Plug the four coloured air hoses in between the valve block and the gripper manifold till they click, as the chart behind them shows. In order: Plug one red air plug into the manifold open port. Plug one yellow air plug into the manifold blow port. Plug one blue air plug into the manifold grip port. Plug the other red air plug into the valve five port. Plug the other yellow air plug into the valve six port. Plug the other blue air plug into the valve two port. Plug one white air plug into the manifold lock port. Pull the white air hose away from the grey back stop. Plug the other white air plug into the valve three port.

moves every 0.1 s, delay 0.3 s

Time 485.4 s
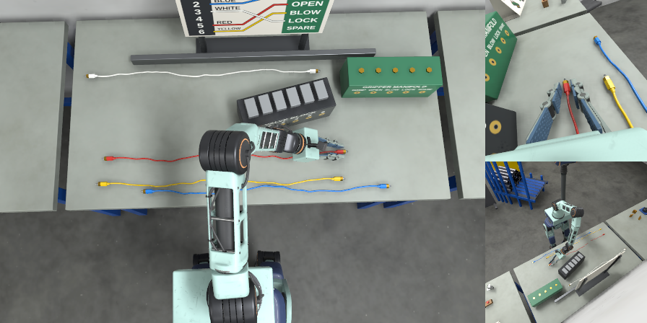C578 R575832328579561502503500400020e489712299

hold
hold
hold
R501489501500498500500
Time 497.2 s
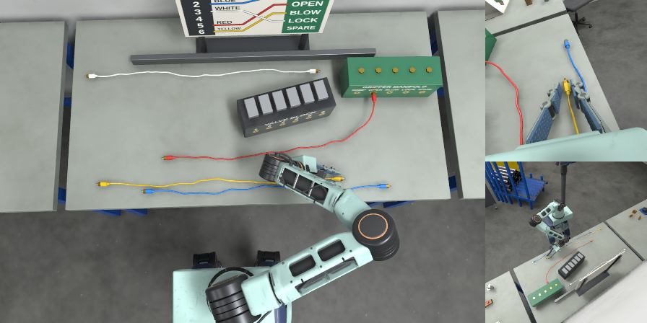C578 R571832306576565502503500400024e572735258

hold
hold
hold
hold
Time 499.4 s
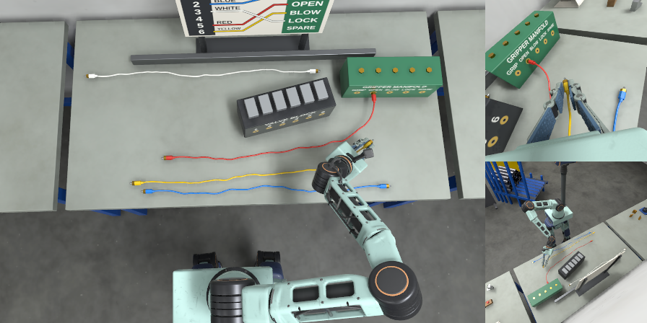C578 R594815330557565550567499426013e574716229

R521498523501481500500
R520499523500481501500
R519499523500481501500
R518499523501481500500
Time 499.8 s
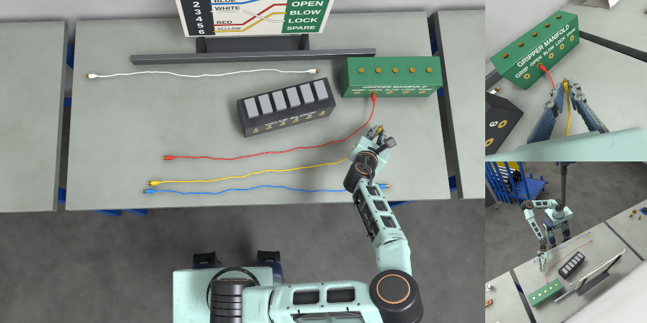C578 R604814340540565564585500447013e574716226

R517501524501482499500e497507532
R516504524500482499500e496511539
R512508525500484499500e498520537
R509514522500486500500e499527533
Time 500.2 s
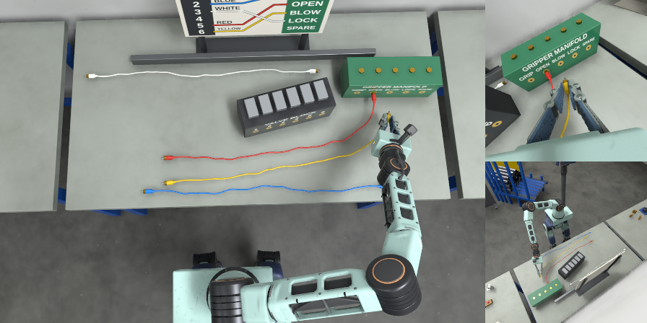C578 R612814350520565573596501474013e573715234

R505515516501492500500e500524524
R502513511501496499500
R500508505
R500503501
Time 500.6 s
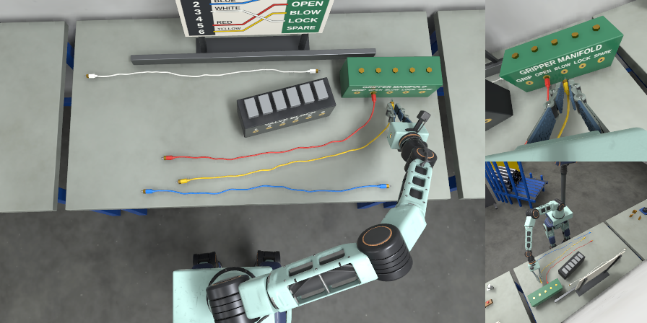C578 R618818360501565576600501498013e572723250

hold
hold
hold
hold
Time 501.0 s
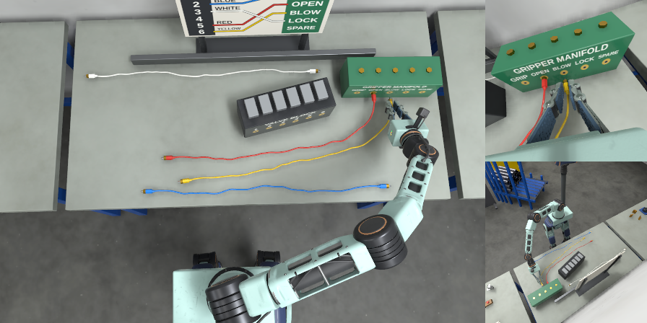C578 R618822363499565576600500502013e572728254

hold
hold
R500500504
R500500507
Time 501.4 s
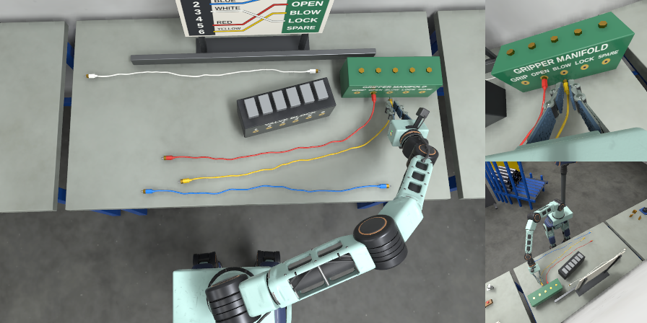C578 R618821363499565576600500501013e572728254

R500501508499499500500
R500501506
R500500507
R500500508
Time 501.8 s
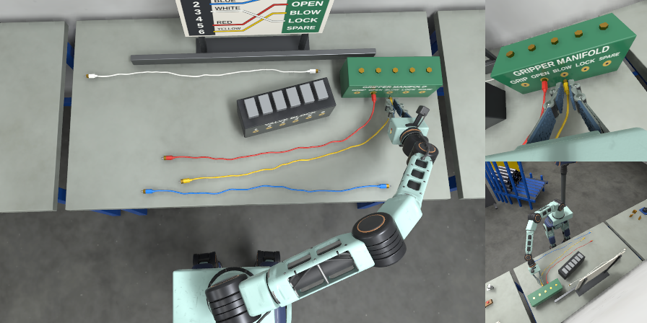C578 R618821365499565576600500502013e572728255

R500499508
R500499509
R500498511
R500498513
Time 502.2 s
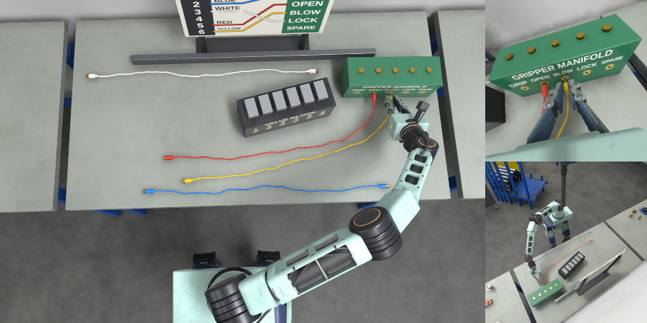C578 R618822368498566575600500502014e570730259

R500498512
hold
hold
hold
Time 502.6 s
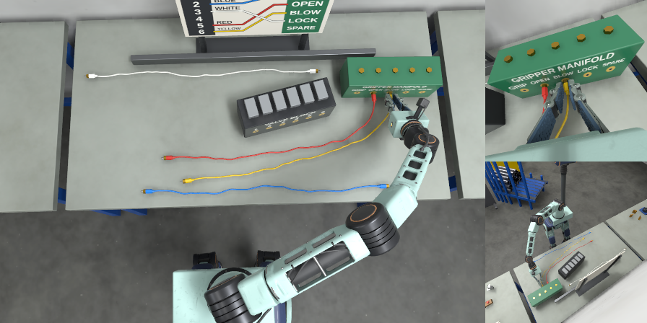C578 R619822370498567575600500503013e569731261

R499499504
R499500501
R499500498
R499500497
hold
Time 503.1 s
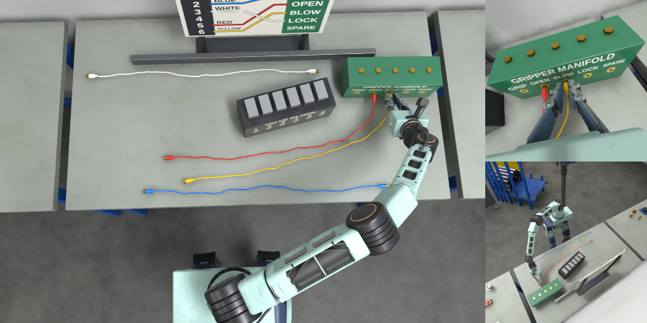C578 R619822370498566575600500502013e569731261

R499499497
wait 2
R500499499500500500500
hold
R500499499
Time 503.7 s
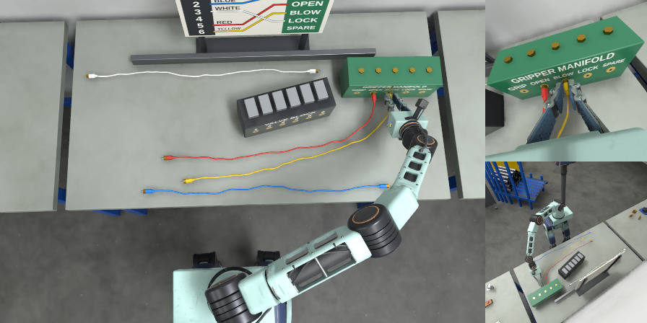C578 R618822370499565576600500502013e570730260

hold
R500500500
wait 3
R500500500500500500511
hold
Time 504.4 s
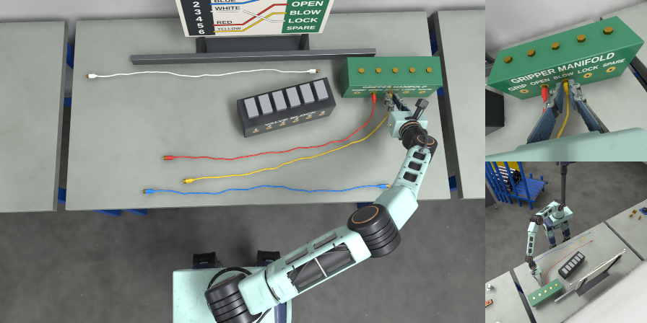C578 R618822370499565576600500502013e570731260

hold
hold
R500497498
R500488492
R500479484500501500500
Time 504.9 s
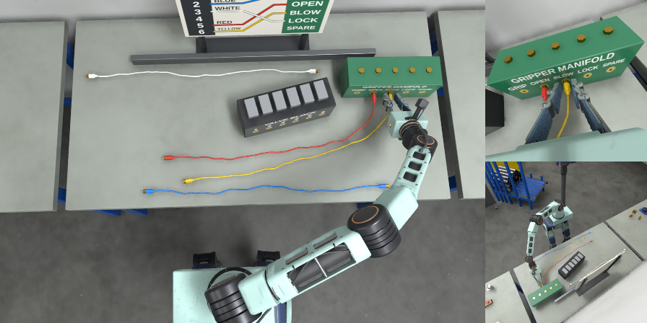C578 R618822370499565576600500502025e570731260

R498473474500506501500
R497475468500512501500
R495485468501517501500
R494497471501519501500
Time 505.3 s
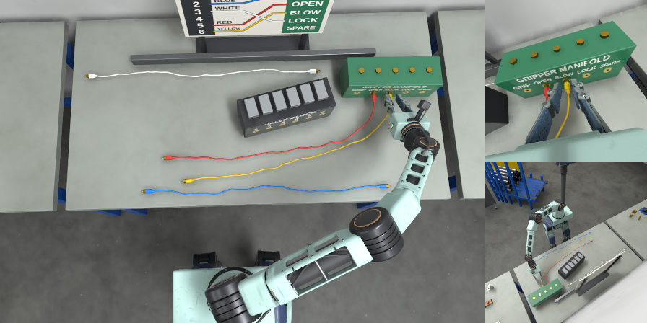C578 R618817366499565576600500501025e570725257

R494504473500519501500
R493506474499518501503e518519449
R493506474499518500500e518528453
R494505474500519499504e514529462
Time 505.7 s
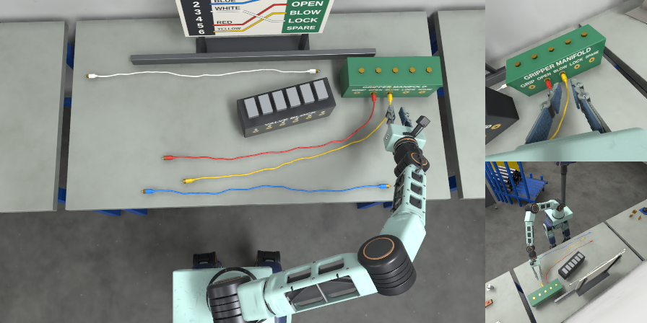C578 R616810353517564575597501477025e570712240

R494504474501520499500
R493504474501520500500
R493504474500519500500
R494504474500519499504
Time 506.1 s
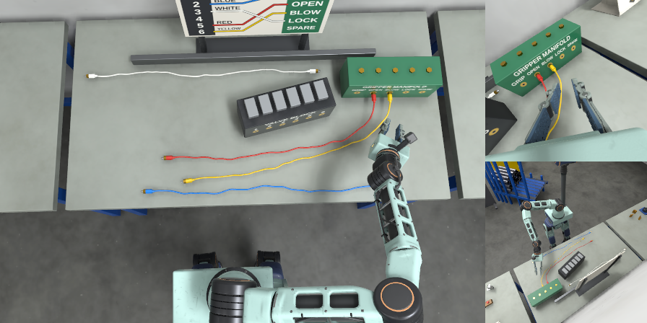C578 R613812342537565567587500451030e577722220

R493504473500520499500e502507502
R493504471499520499500e502506506
R493503471499520499500e501503511
R493502473499520500500e501503513
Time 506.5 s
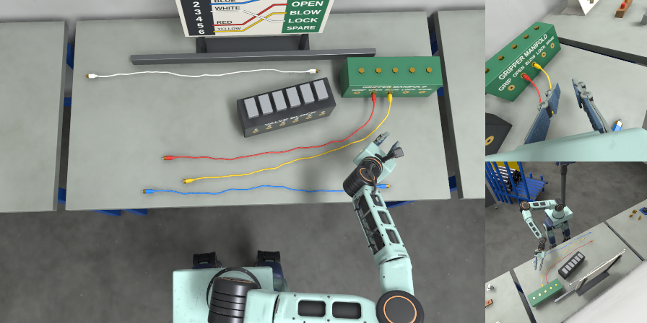C578 R610813330555563554570500428034e579727215

R492503473499520500500e501503515
R492503472499520499503e501504517
R492504473499520499500e502506516
R493506474500520500500e501508518
